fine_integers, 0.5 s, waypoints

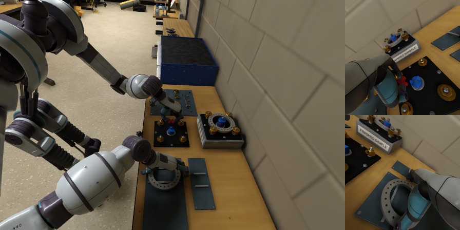R 591 -303 824, -1 1 -100, 100 0 -1, 119, tips 21 -37 137, 29 152 137, 6 153 138. L 635 6 867, 0 -1 -100, -100 -3 0, 8, tips 24 -37 133, 27 -75 136, 8 -55 79. Base. Camera 548 -707 1554, 9 74 -66, 100 -5 8
59116,-30319,82448,-22153,-22076,25,11900,2130,-3746,13721,2950,15208,13706,611,15265,13816,63461,595,86704,22541,-21789,20,776,2433,-3693,13324,2655,-7492,13565,847,-5525,7881,0,0,0

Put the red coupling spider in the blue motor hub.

59114,-30320,82474,-22130,-22253,-4,11900,2126,-3769,13667,2959,15270,13688,610,15263,13823,63694,-3118,84804,22603,-21740,48,0,2532,-4385,13073,2770,-6838,13282,847,-5533,7858,-29,40,-1
